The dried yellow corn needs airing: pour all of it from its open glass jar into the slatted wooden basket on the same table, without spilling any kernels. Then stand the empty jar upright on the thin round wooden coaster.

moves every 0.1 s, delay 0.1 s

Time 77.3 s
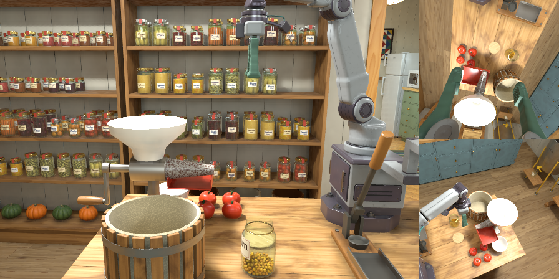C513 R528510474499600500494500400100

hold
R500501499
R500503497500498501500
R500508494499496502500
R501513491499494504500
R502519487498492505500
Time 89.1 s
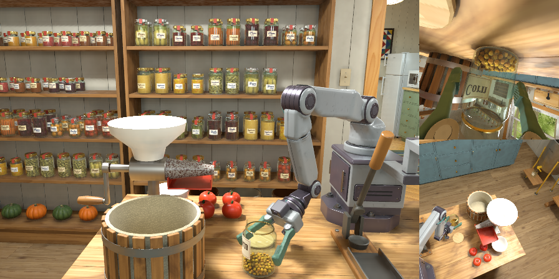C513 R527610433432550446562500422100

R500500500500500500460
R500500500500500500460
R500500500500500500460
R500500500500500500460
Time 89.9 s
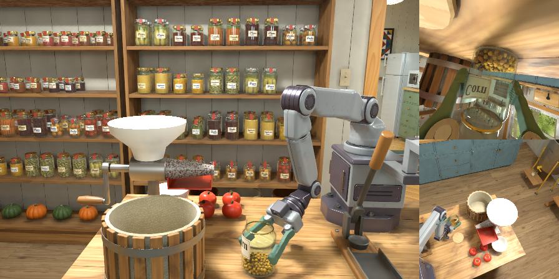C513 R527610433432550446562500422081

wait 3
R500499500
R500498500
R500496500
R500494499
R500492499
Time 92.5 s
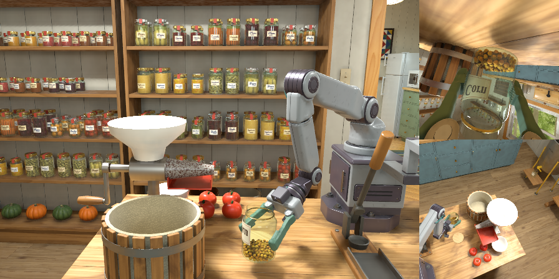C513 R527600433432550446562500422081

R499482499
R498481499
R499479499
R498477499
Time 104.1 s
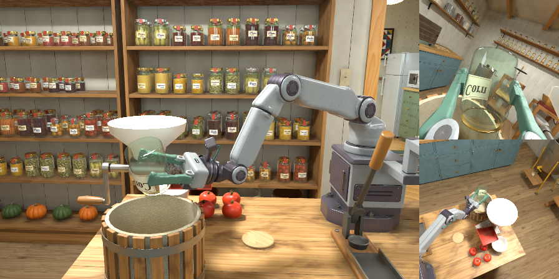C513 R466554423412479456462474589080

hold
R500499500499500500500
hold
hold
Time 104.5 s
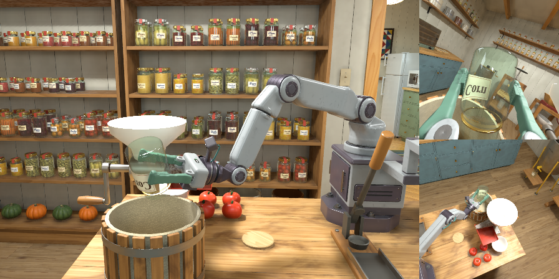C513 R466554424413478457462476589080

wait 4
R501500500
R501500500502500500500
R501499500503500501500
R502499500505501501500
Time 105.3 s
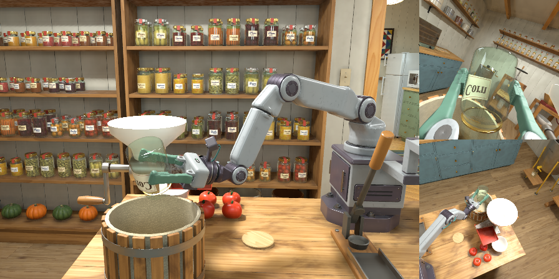C513 R466554424413479456462475589080

R503499500506501501500
R503498499508501501500
R503498499510501501500
R504499500512501501500
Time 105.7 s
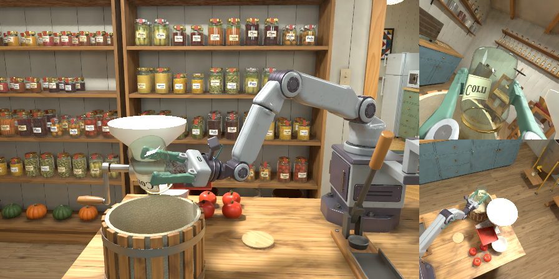C513 R468554424412482455463465586080

R505498501513502502500
R506498501514502503500
R507498500515501503500
R508499501516500503500
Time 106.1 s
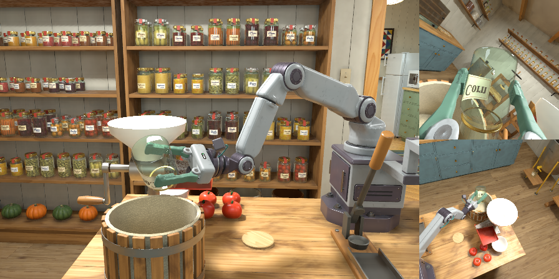C513 R470554424412489454467445577080

R508499501516500503500
R507499501515500503500
R507499500515500503500
R508500501516500503500
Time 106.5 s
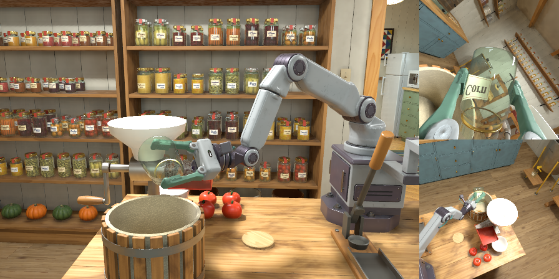C513 R473553424412495453469429564080

R508500501516499503500
R508499501516499503500
R508500501516499504500
R509500501516498504500
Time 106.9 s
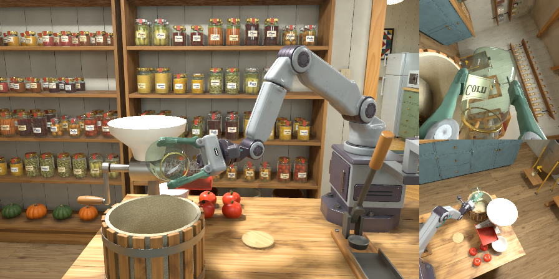C513 R477553425413504452473413542080

R510501501516497504500
R509500502516498504500
R510501502516498504500
R511501502516497504500
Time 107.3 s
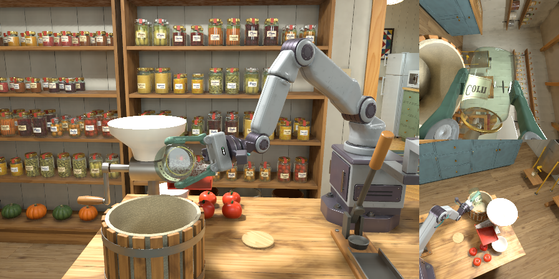C513 R481554425414510450477405521080

R512501502516496505500
R512502503516496505500
R511503504516496505500
R511503504516495505500
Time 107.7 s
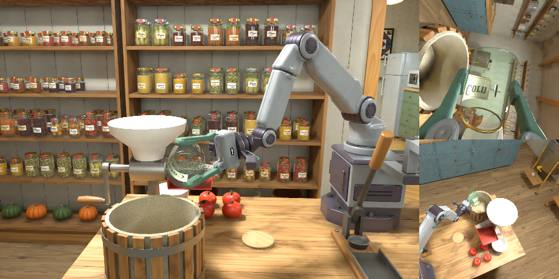C513 R486555426416516449483401497080

R512503504516495505500
R512503504516495505500
R512503505515494505500
R512503506515494505500
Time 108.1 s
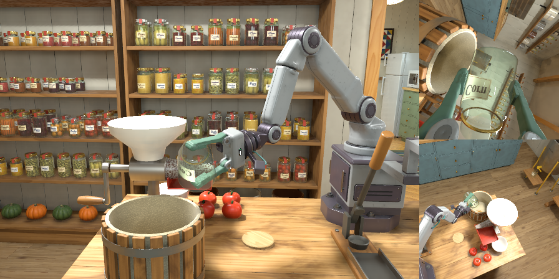C513 R491556428418522447492404472080

R513503505515494505500
R513503505515494505500
R512504505515493506500
R512505505514492506500
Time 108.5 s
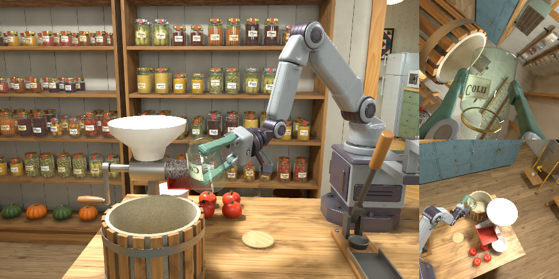C513 R497558431421528445503413451080

R513505506514492506500
R514505507515492506500
R514506508515491507500
R513508508514491507500
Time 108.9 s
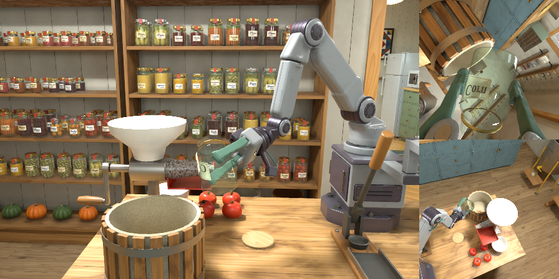C513 R503561434426534442520429433080

R513509509514490507500
R514511509515490507500
R514510510514490507500
R514510510513490506500
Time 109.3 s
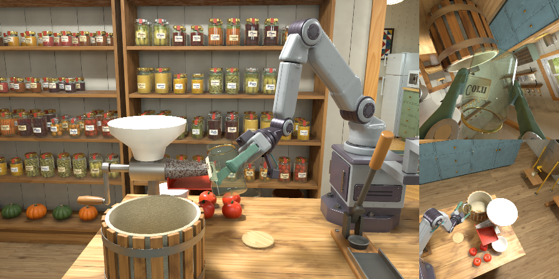C513 R508565438430539440535445424080

R515511510512489506500
R515512510511489507500
R514512510510490507500
R512512511509490506500
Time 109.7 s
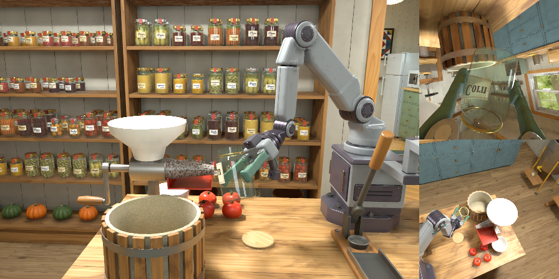C513 R515569442436543436552463423080

R512512511508490505500
R512512511508490505500
R512513511507490505500
R512514512507490505500
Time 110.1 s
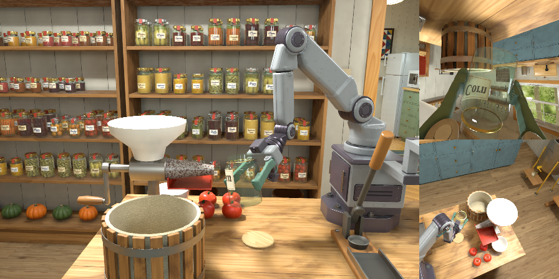C513 R520575447442546433566477428080

R512515514506489505500
R512516514506489505500
R511516514505489505500
R511517514505489504500
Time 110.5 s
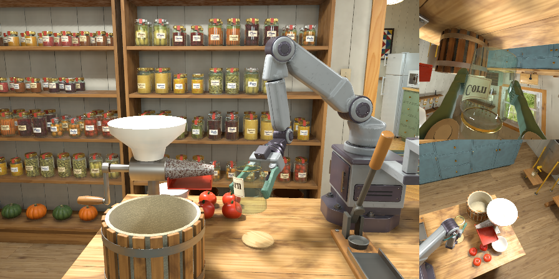C513 R525581453450548428578489438080

R510517513504490504500
R510517512503491503500
R508517510503493503500
R507517509502494502500
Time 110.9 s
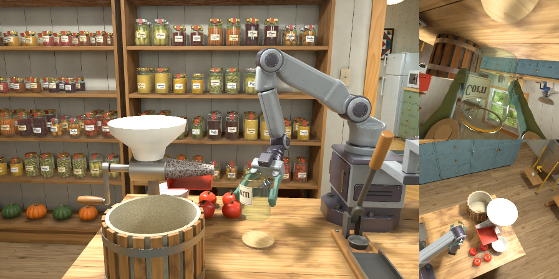C513 R529590458458549424587497450080

R506516508501495501500
R504515507501496501500
R503514505501497500500
R503513505501498500500
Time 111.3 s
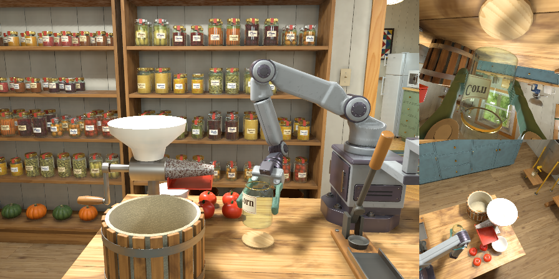C513 R531596461462549422590499456080

R503511505500498500500
R503510504500498500500
R502510503
R502509503501499500500
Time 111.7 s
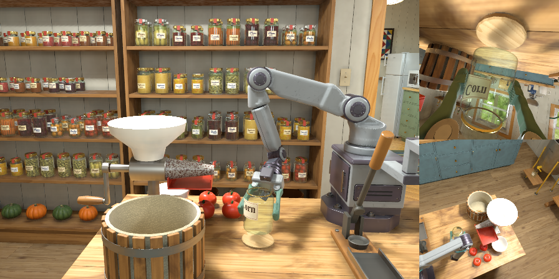C513 R532601463464550421591499458080

R501508502
R501507501500499501500
R500506501
R500505501
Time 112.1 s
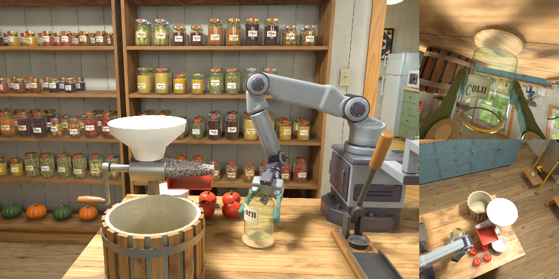C513 R533604464465550421591500460080

R500504500
R501503500
R501502500
R500501500
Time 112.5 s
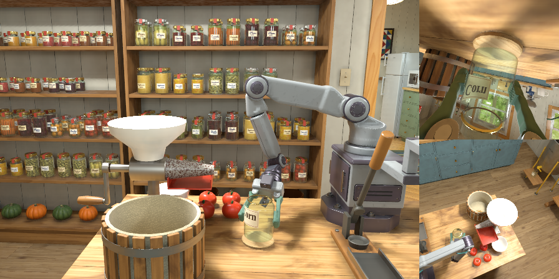C513 R533606464465550421592500460080

hold
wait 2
R500501501
R500502501
R499503501
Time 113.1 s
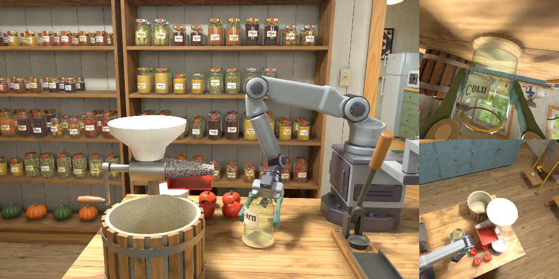C513 R533607464465550421591500460080

R499502501
R500502500
R500502500
R499502500
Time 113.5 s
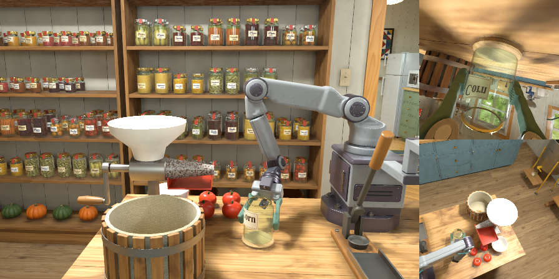C513 R532608464465550421591500460080

R499502500
R500499500
hold
hold
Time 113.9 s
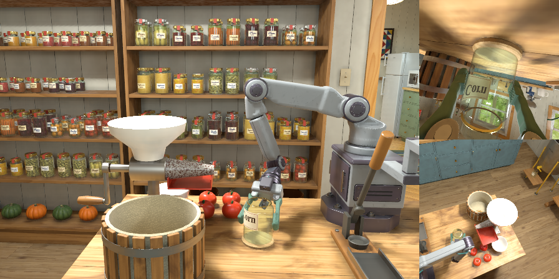C513 R532608464465550421591500460080

R500500500
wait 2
R500500500
R500500500500499500500
hold
R500501501
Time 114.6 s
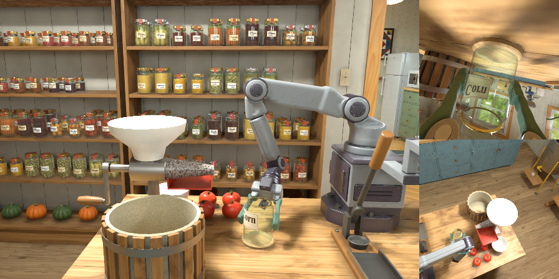C513 R532608464466550420592500460080

hold
hold
hold
hold
hold
R500500500
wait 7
R500500500500500500519
hold
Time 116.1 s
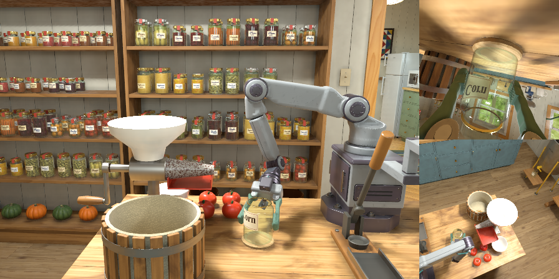C513 R532608464466550420592500460080

hold
hold
hold
R500500501
R501499503
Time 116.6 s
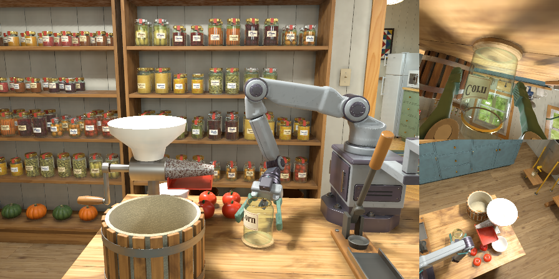C513 R532608464466550420592500460100

R502497506
R503494508
R505490511
R506488514
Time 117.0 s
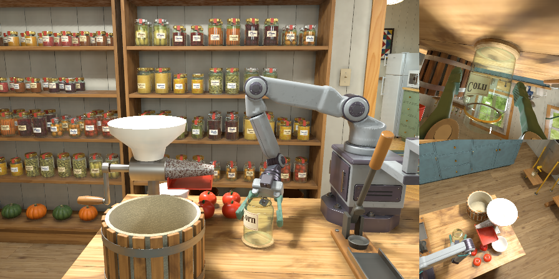C513 R534606467466550420592500460100

R508486517
R509485520
R509483523
R508482524
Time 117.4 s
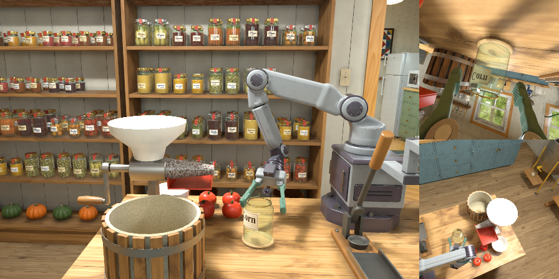C513 R537599476465550420592500460100

R509483523
R508484522
R508486520
R507488517
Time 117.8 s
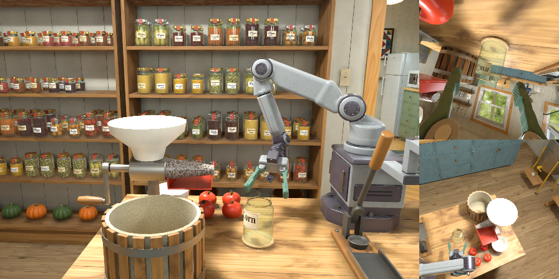C513 R541593485465550420592500460100

R506490513
R504491509
R503494506
R502497504
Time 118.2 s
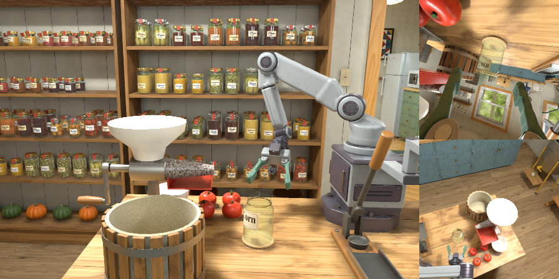C513 R543588490466550420592500460100

hold
hold
hold
hold
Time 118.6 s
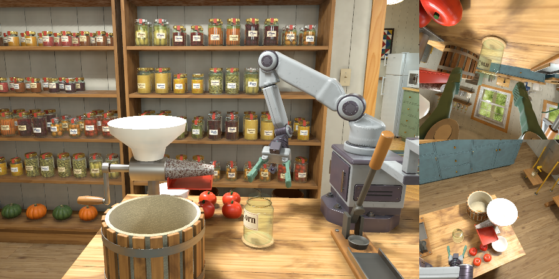C513 R543588491466550420592500460100

hold
hold
hold
hold
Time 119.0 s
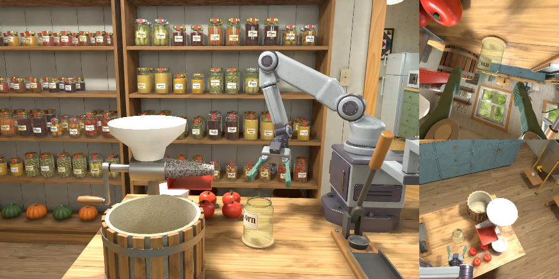C513 R543588490466550420592500460100

hold
hold
hold
hold
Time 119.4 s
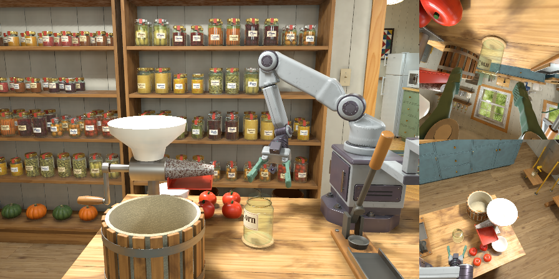C513 R543588490466550420592500460100

done
